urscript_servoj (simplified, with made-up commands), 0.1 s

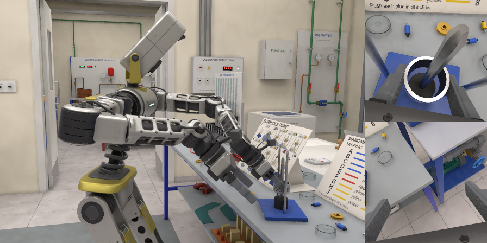R joints 79 90 -90 128 47 -49 -126, 453 -360 186, 72 0 -69, 0 -100 0, 110. L joints 87 -1 -113 72 -136 65 98, 593 -44 99, 72 4 -69, 6 -100 0, 56. Torso joints 403. Base. Camera 381 -1194 476, -12 98 -13, 99 13 1
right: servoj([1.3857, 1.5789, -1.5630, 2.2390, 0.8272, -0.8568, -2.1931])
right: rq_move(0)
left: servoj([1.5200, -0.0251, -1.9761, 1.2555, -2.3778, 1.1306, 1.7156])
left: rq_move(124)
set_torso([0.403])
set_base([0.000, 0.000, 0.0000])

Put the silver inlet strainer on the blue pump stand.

right: servoj([1.3855, 1.5794, -1.5634, 2.2395, 0.8262, -0.8563, -2.1926])
left: servoj([1.4729, -0.0395, -1.9954, 1.2154, -2.4160, 1.1040, 1.7335])
left: rq_move(147)
